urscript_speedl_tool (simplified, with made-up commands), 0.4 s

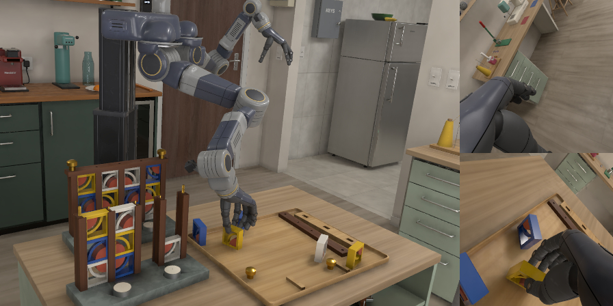R 45 542 1129, -1 100 0, 62 1 78, 15, tips 16 35 124, 23 65 125, 4 65 123, -12 79 121, -26 87 109. L 200 160 1934, 0 100 0, -100 0 9, 96, tips 15 12 123, 21 -106 124, 4 -106 125, -13 -107 122, -28 -104 102. Base. Camera 604, 2 28 96, 100 -7 0

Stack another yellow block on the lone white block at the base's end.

right: speedl(in_tool([-0.040, -0.050, -0.115, 0.00, 0.00, 0.36]), a=5)
right: rq_move(254)
right: set_thumb([0.000, 0.000, 0.000])
right: set_index([0.000, 0.000, 0.000])
right: set_middle([0.000, 0.000, 0.000])
right: set_ring([0.000, 0.000, 0.000])
right: set_little([0.000, 0.000, 0.000])
left: speedl(in_tool([-0.001, 0.000, 0.000, 0.00, 0.00, 0.00]), a=5)
left: rq_move(0)
left: set_thumb([0.000, 0.000, 0.000])
left: set_index([0.000, 0.000, 0.000])
left: set_middle([0.000, 0.000, 0.000])
left: set_ring([0.000, 0.000, 0.000])
left: set_little([0.000, 0.000, 0.000])
set_base([0.000, 0.000, 0.000])
